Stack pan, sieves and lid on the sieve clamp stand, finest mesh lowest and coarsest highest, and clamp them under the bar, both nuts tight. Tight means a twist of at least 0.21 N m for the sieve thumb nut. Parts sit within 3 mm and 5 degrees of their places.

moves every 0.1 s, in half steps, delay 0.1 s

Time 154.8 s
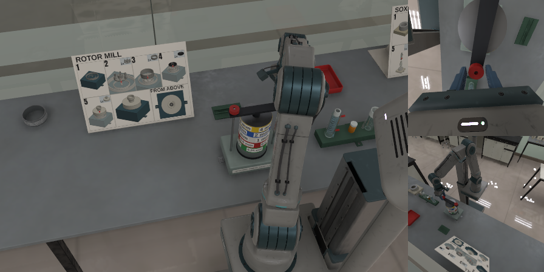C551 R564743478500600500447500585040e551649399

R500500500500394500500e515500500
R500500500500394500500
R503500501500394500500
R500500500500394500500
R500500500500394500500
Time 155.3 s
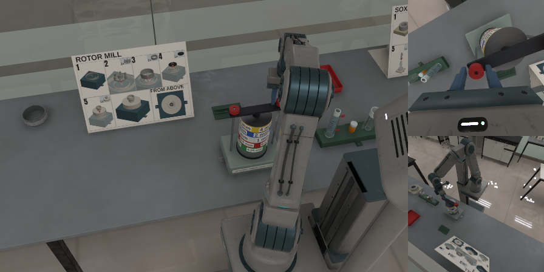C551 R564743478500600500400500501040e553649398

R500500500499394498500
R498500501500394500500
R500500500500394500500e516500497
R502500499500394500500
R502500499500394500500
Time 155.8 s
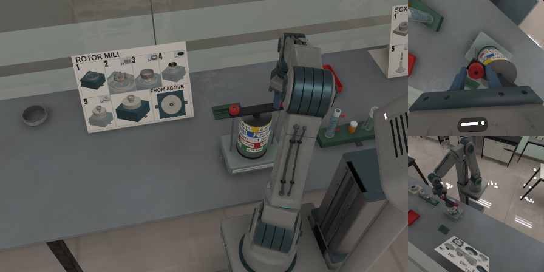C551 R564744479500600500453500412040e557649398

R498500501500394500500
R500500500500394500500
R502500499500394500500
R500500500500394500500e516502499
R498500501500394500500
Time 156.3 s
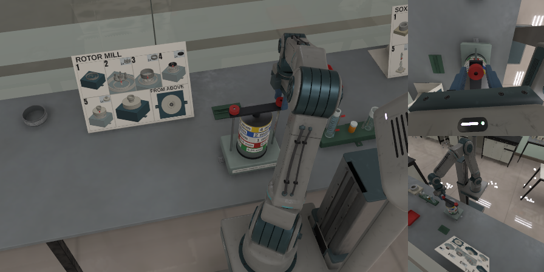C551 R564744479500600500540500408040e558649398

R503500501500394500500
R500500500500408500500
R500500500500482500500
R500500500500562500483
R498500501500600500500
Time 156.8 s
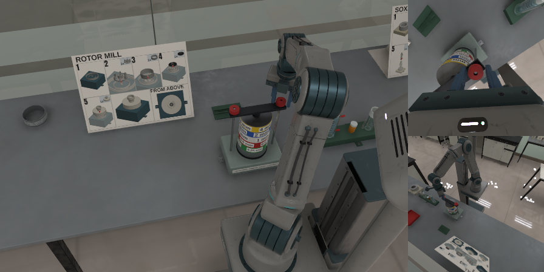C551 R564744479500600500591500458040e561649398

R500500500500608500500
R500500500500608500500
R500500500500606500500e494500500
R498500501502606499500
R498500501500606500500
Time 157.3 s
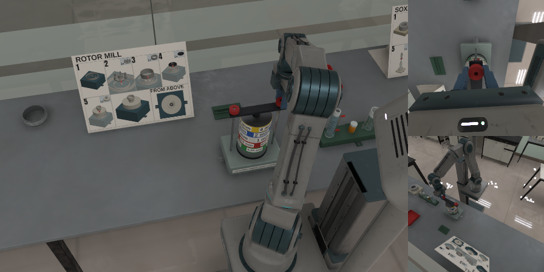C551 R564744478500600500507500400031e557649398

R499500503500606500500
R499500503502606499500
R499500503502606499500
R499500504500606500500
R499500504500608500500e496500501
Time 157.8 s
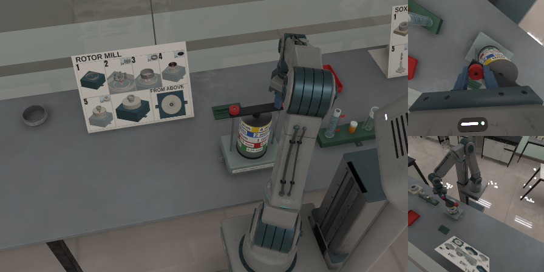C551 R564744478500600500426500433031e555649398

R499500504502608499500
R501500504502606499500
R502500506502606499500
R502500506502606499500
R502500506502606499500
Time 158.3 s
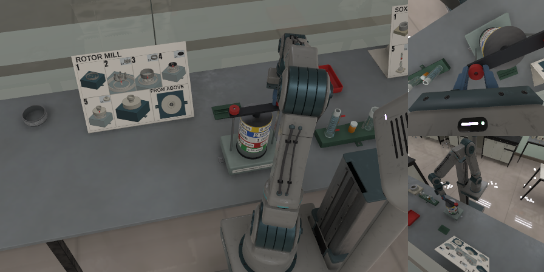C551 R564744478500600500403500526031e552649398

R502500506499606498500
R504500505499608498500e496500501
R503500503502608499500
R503500503502606499500
R503500503499606498500
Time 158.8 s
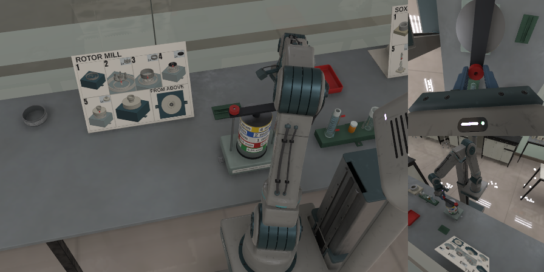C551 R563744478499600500469500595031e550649399

R505500503499606498500
R504500501500606500500
R504500501500608500500
R504500501499608498500e496500501
R504500499499606498500
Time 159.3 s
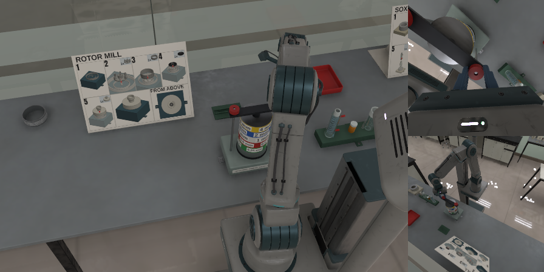C551 R563744479500600500563500577031e547649400

R504500499500606500500
R502500499500600500500
R502500499500562500500
R502500499500522500500
hold
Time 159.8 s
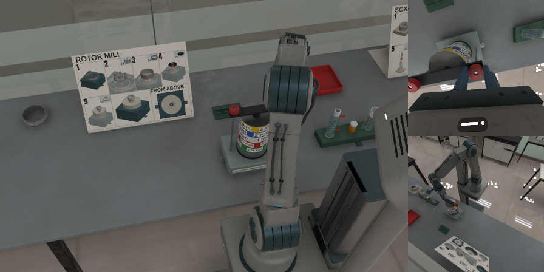C551 R564744479500600500600500503031e545649400

hold
R502500499500456500515
R501500497500412500509
R499498498500394500500
R500498500500392500500
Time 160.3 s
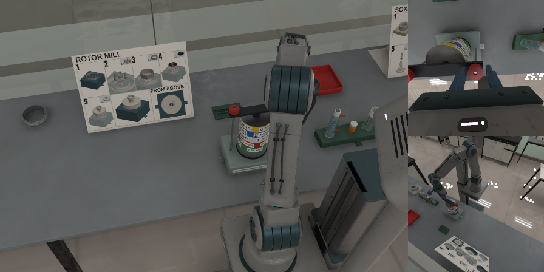C551 R564744479500600500595500532040e546649400

R500500500500392500500e516498497
R500500500500394500500
R500500500500394500500
R498500501500394500500
R500500500500394500500
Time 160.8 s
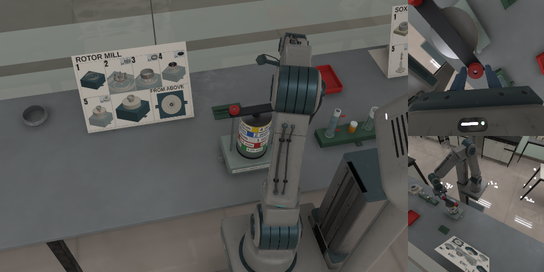C551 R564744479500600500524500597040e549649399

R502500499500394500500
R500500500500392500500
R500500500500392500500e514500498
R500500500500394500500
R502500499500394500500
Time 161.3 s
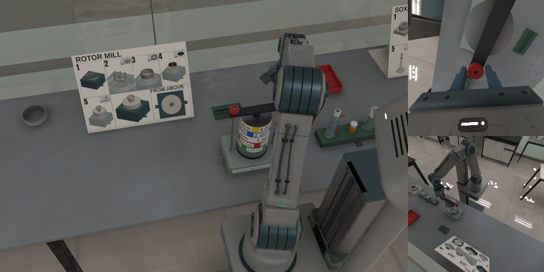C551 R564744479500600500424500565040e552649399

R497500499500394500500
R497500499500394500500
R500500500500394500500
R500500500499392498500e515502500
R502500499499392498500
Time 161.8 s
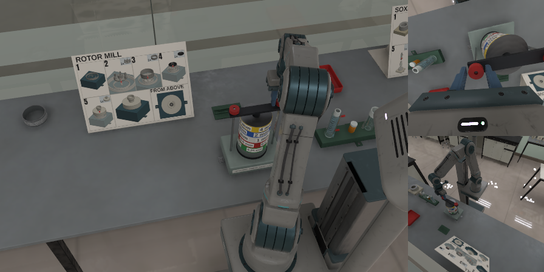C551 R564744479500600500402500481040e553649398

R502498499500394500500
R500500500500394500500
R500500500500394500500
R500500500500394500500
R500500500500394500500
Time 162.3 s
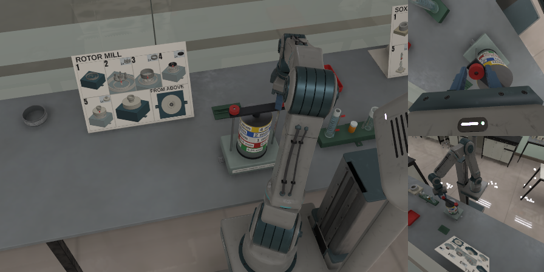C551 R564744479500600500472500404040e557649398

R500500500499394498500e516502499
R500500500499392498500
R500500500500394500500
R497500499498394501500
R500500500498394501500
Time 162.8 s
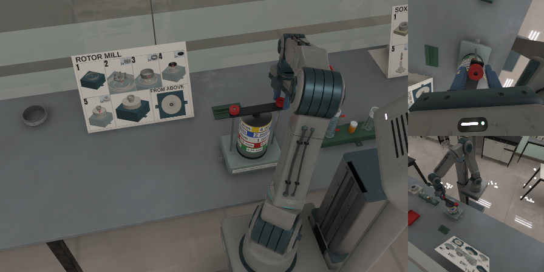C551 R564744479500600500558500419040e559649398

R500500500500408500500
R502500499500482500500
R499500498500562500483
R500500500500600500500e494498500
R500500500500606500500
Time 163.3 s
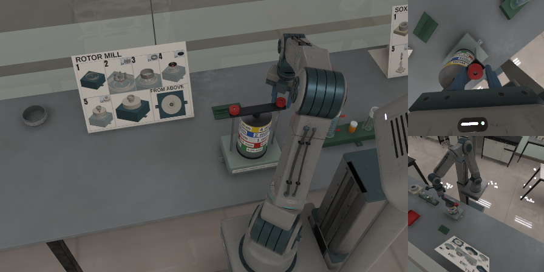C551 R564744478500600500583500444032e560649398

R502500499500606500500
R502500499502608499500
R500500500502608499500
R500500500500606500500
R500500500500606500500
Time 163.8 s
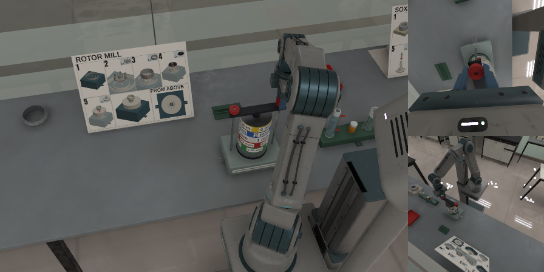C551 R564744478500600500488500401031e556649398

R500500500500608500500e496500499
R500500500502608499500
R500500500502606499500
R500500500500606500500
R502500499500606500500
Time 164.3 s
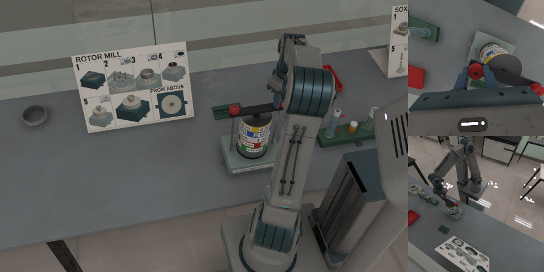C551 R564744478500600500415500448031e555649398

R503500501500606500500
R503500501500608500500
R503500501500608500500e496498499
R503500501500606500500
R503500501500606500500
